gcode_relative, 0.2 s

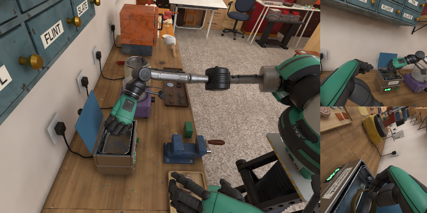R 694 -63 168, 45 3 -89, 2 100 4, 0, tips 15 40 124, 21 56 125, 4 54 125, -12 50 122, -28 53 110. L 467 187 309, 17 -79 -59, -98 -5 -21, 96, tips 15 12 123, 21 -106 124, 4 -106 125, -13 -107 122, -28 -104 102. Camera 588 376 686, -7 -75 -66, -100 1 8

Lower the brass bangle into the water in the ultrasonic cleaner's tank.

T1 G91 G1 X-0.4 Y-0.7 Z-23.5
T1 M100 (thumb) -1.2 -0.2 0.1
